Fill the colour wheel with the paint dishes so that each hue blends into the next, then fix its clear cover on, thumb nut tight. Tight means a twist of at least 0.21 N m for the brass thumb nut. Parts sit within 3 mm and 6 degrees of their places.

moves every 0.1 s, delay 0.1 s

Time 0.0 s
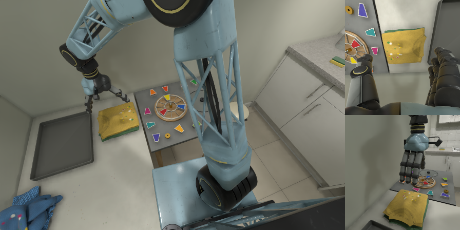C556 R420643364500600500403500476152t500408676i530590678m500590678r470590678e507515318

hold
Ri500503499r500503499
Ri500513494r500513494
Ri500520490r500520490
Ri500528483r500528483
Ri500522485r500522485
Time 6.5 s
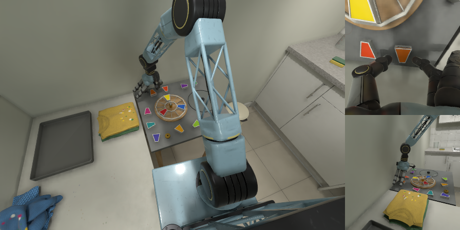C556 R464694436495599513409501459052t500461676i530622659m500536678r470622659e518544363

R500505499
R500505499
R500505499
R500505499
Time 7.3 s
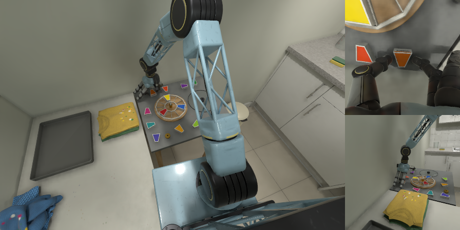C556 R464699436495599513409501459052t500461676i530622659m500536678r470622659e517546364

Ri500503497r500503497
Rt500504500m500497500
Rt500505500m500495500
Ri500503497
Rt500505500m500496500
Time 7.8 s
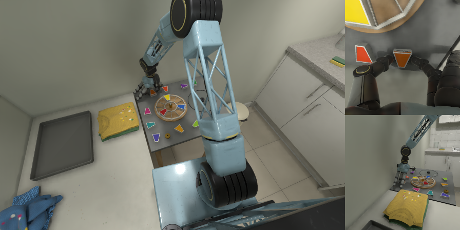C556 R464699436495599513409501459044t500464676i530621660m500532678r470621660e517546364

Rt500505500m500496500
Rt500505500m500496500
Rt500505500m500496500
Rt500505500m500496500
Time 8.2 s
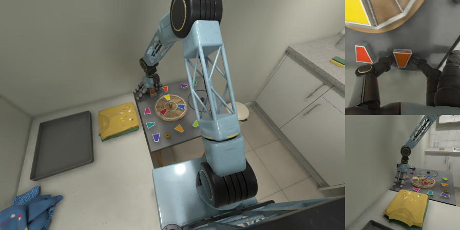C556 R464699436495599513409501459035t500470676i530621661m500528678r470621660e517546364

Rt500499500m500496500
Rt500502499m500496499r500503497
Rt500505499i500500499m500492498r500499500
Rt500507498i500496504m500491497r500495504
Rt500507498i500493505m500491497r500493505
Rt500508498i500493505m500489497r500494504
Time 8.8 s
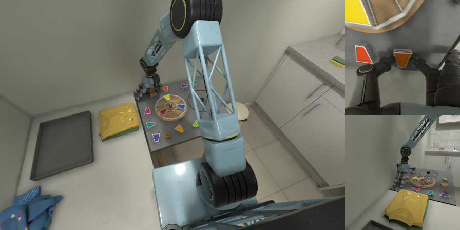C556 R464699436495599513409501459032t500471676i530615665m500526678r470613667e517546364

Ri500492505r500497502
Ri500492505r500500499
Ri500492505r500502499
R500497500i500492505
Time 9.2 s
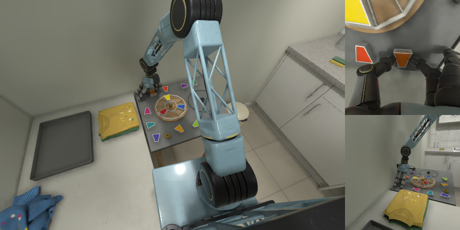C556 R464699436495599513409501459032t500471676i530606671m500526678r470605672e517546364

R500493500i500493504m500488497
R501486499500501501500
R501478499500502501500
R503475493500506500500
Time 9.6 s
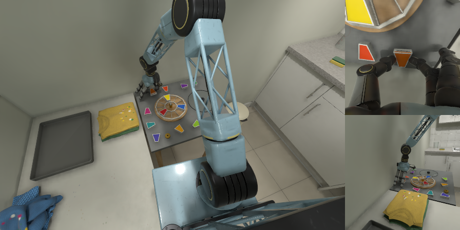C556 R464693435494599513408500460031t500471676i530599675m500526678r470607671e519542361

R506478484500513500500i500498501
R509484479500517500500
R511489478500518500500
R511494478499518499500
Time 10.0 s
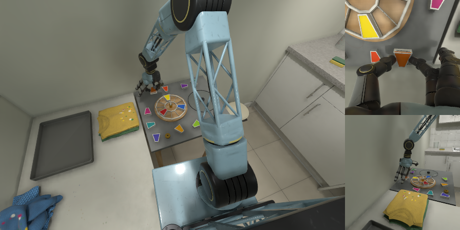C556 R468685427497599515402500482031t500471676i530598675m500526678r470608671e517533352

R511496478499519499500
R510497480500518500500
R509498483500518500500
R506498488499518500500
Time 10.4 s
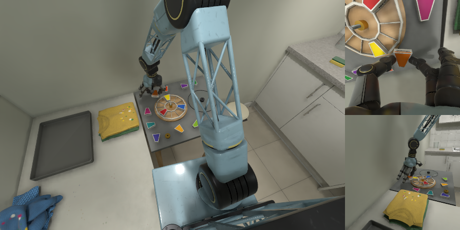C556 R472684419501599515401499510031t500471676i530598675m500526678r470608671e513528344

R504500492499518499500
R504500495500518499500
R503500495500518500500
R503500495500518500500
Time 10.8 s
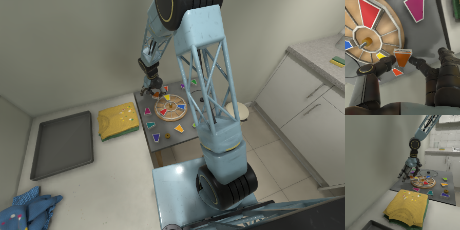C556 R474684416505599513407500537031t500471676i530598675m500526678r470608671e508528341

R503500495500518499500
R503500495500518499500
R503500496500518500500
R503500496500518500500
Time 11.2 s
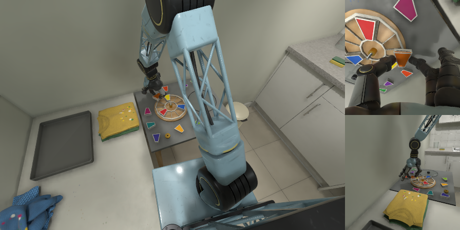C556 R476684414509599511421500561031t500471676i530598675m500526678r470608671e503528338

R502500495500518500500
R502500495500518500500
R503500496500518500500
R504500496500518500500
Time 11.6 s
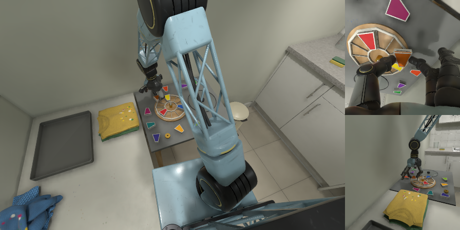C556 R477685412511599509441500581031t500471676i530598675m500526678r470608671e499528336

R503500495499518500500
R503500495499518499500
R503500497500518499500
R502500496500518500500
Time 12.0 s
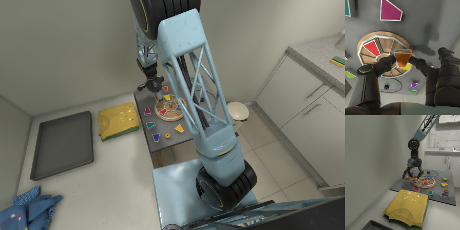C556 R478685410514599505466500594031t500471676i530598675m500526678r470608671e496529335

R504500496500518500500
R504501495500518500500
R503501495500518500500
R503501495500518500500
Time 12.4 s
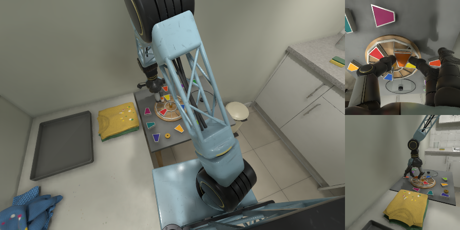C556 R480685407514599501493500600031t500471676i530598675m500526678r470608671e494529334

R503502496500517500500
R502507496500514500500
R502514498500510500500
R502516499500506500500
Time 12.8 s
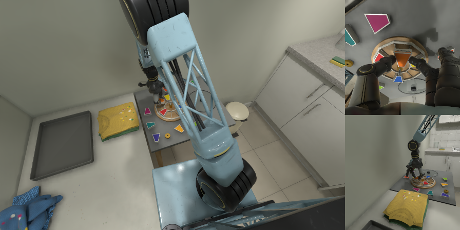C556 R481688406514599498515500599031t500471676i530598675m500526678r470608671e491531335

R501512499
R500505499
hold
R500500500
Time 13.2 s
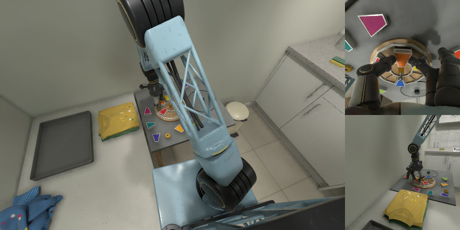C556 R481692406514599498517500599031t500471676i530598675m500526678r470608671e490533337

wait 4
R500501501
R499502501
R499503500499501500500
R499503499
R500504500
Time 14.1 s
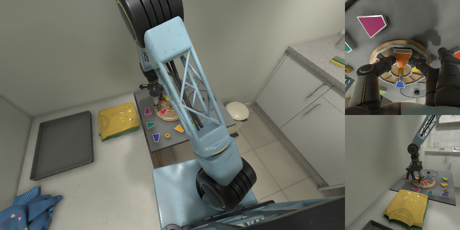C556 R480693406514599497518501598031t500471676i530598675m500526678r470608671e489534338

R500503500
R500502500
R501502500
hold
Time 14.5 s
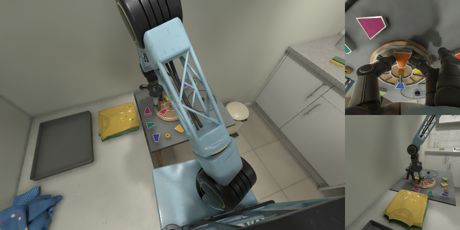C556 R480694406514599497518501598031t500471676i530598675m500526678r470608671e489535338

hold
hold
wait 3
R500500500500500501500
R500500500501500502500
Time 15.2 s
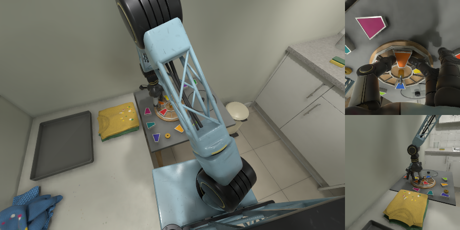C556 R480694406514599497518501598031t500471676i530598675m500525678r470608671e489535338

R500500500501501503500
R500501500501501504500
R501501500501500504500
R501500500501500504500
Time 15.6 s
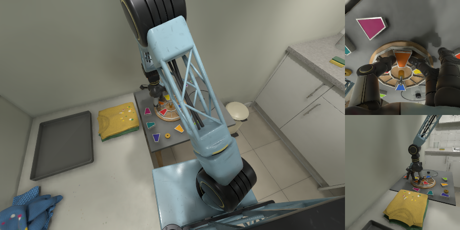C556 R480695406509600498519500598031t500471676i530598675m500525678r470608671e493533339

R500500500500500503500
R500500500500500502500
hold
hold
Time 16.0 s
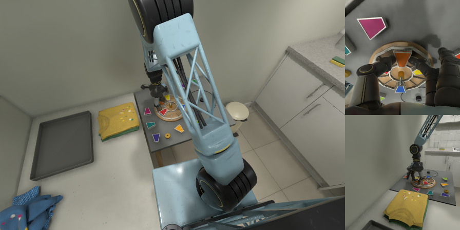C556 R480695406505600499518500598031t500471676i530598675m500525678r470608671e495533340

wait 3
Rt500505499m500492498
R500500500t500501500m500498500
Rt500499500m500501500
hold
Rt500499500m500501500
Rt500499500
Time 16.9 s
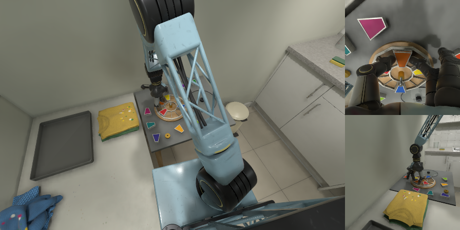C556 R480695406505600499518500598035t500469676i530598675m500527678r470608671e495533340

Rt500496500m500503500
Rt500494500i500510494m500506500r500506496
Rt500496500i500516490r500511492
Ri500520487m500503500r500509493
Ri500516489
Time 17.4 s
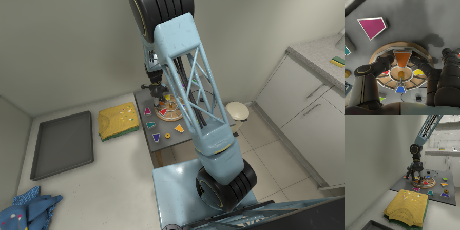C556 R480695406505600499518500598045t500465676i530612667m500533678r470616665e495533340

Ri500511491r500507494
Ri500506495r500508493
Ri500503497
Ri500505496
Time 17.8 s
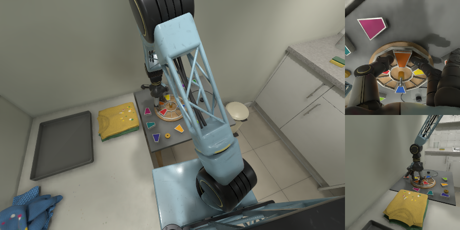C556 R480695406505600499518500598045t500465676i530622660m500533678r470623658e495533340

R500499500t500499500m500502500
R500495500t500495500m500505500
R500490499t500492500i500501499m500508500
R501483498500499500500t500491500m500509500
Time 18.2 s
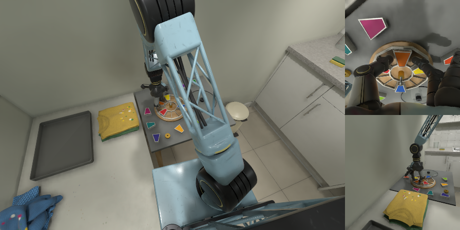C556 R480692406505600499519500598052t500461676i530625657m500537679r470624657e496531339

R504478495500497500500t500493500
R511480485500492500500
R518485475500486501500
R521492471500484501500
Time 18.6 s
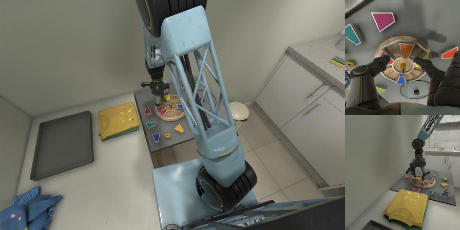C556 R485684399505600500506500600065t500455676i530625657m500543678r470624657e502524332

R521498471500483501500
R519501470499483501500
R519500469499483501500
R520501469499483501500
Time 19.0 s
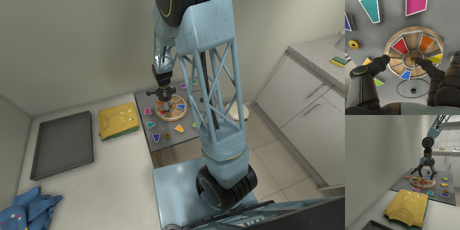C556 R493684386503600501480500598065t500455676i530625657m500543678r470624657e511517326

R520502470499483501500
R520502471499483500500
R520501471500483500500
R519501470500484501500
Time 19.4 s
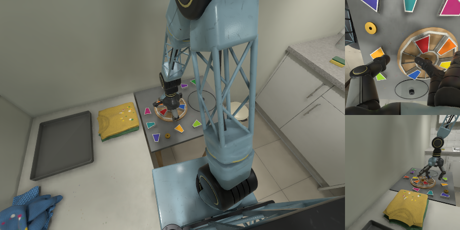C556 R502685373502600502455499589065t500455676i530625657m500543678r470624657e519513321

R521502470499484501500
R521504471498484501500
R518507474499485501500
R512513482499489500500
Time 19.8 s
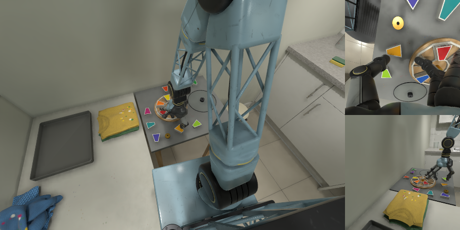C556 R510687361499600501434499576065t500455676i530625657m500543678r470624657e527510319

R507517490499494500500
R503515496
R501509498
hold
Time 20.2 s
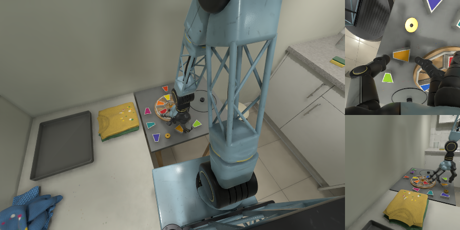C556 R512693358499600500430499572065t500455676i530625657m500543678r470624657e526513325

hold
hold
hold
R501501500
R501503500
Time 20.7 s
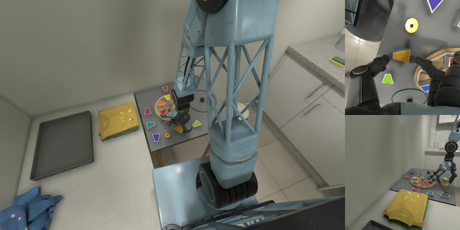C556 R512693358499600500431500572065t500455676i530625657m500543678r470624657e526513325

R502505500
R502506500501500500500
R501505500
R501505499
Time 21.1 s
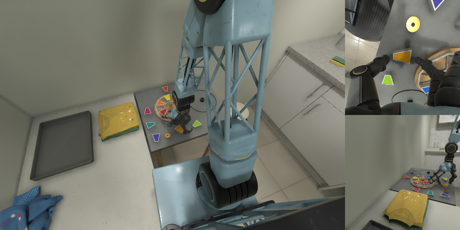C556 R513695358499600501431499572065t500455676i530625657m500543678r470624657e525515327

R502505499
R501506500
R501506500
R501506500
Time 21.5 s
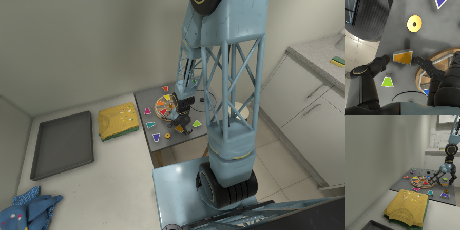C556 R513698358499600501431499572065t500455676i530625657m500543678r470624657e524516330

R501505500
R500504500
hold
hold
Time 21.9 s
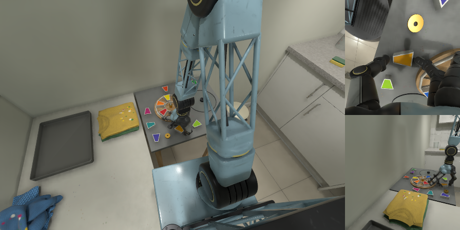C556 R513699358499600501431499572065t500455676i530625657m500543678r470624657e524517332

R500500500t500501500m500499500
Rt500504500m500496500
Rt500505500m500495500
Rt500505500m500494500
Rt500505500m500494500
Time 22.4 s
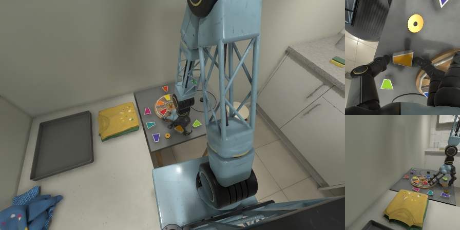C556 R513699358499600501431499572058t500458676i530625657m500540678r470624657e524517332

Rt500505500m500494500
Rt500505500m500494500
Rt500506500m500494500
Rt500502500i500499501m500496499
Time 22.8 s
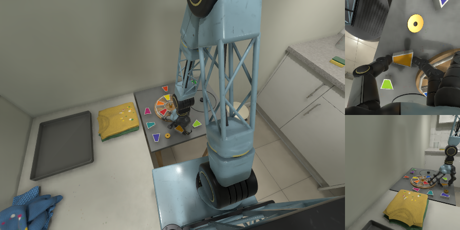C556 R513699358499600501431499572048t500463676i530625657m500534679r470624657e524517332

Rt500505499i500496503m500491498r500496503
Rt500508498i500493506m500487496r500493506
Ri500493506m500487496r500492506
Rt500509498i500492506m500486497r500492506
Ri500492506m500486497r500492506
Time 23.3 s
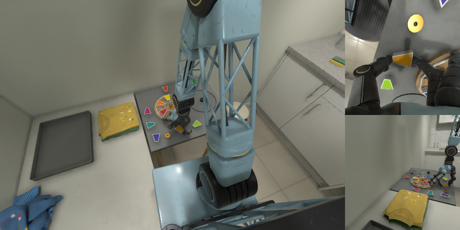C556 R513699358499600501431499572047t500463676i530617664m500533678r470616664e524518332

Ri500492506r500492505
Ri500492505r500492505
R501498500i500492505r500492505
R501494499500500500500i500493504r500492505
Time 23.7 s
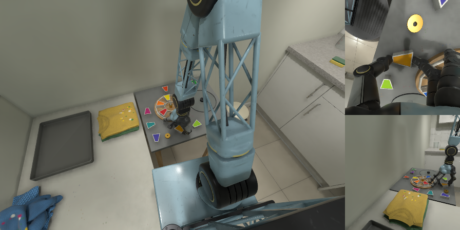C556 R513699358499600502430498572047t500463676i530607671m500533678r470612666e524517331

R500486499i500493504r500492505
R500478500i500494503r500492505
R499470502i500495502r500492504
R498463504499500501500i500496502r500492504
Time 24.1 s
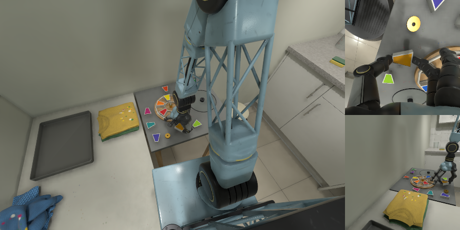C556 R513690358499600502430498572047t500463676i530599675m500533678r470602673e528511321

R493466512499499501500i500496502r500493504
R488476525500498500500
R482488535499498500500
R480496539499498500500
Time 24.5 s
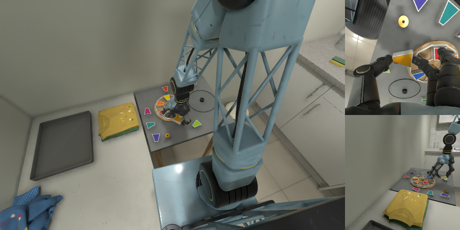C556 R508679368498600501429498570047t500463676i530596676m500533678r470595676e531508315

R480499539
R479499539500498500500e487511521
R480500539
R480500539501498501500
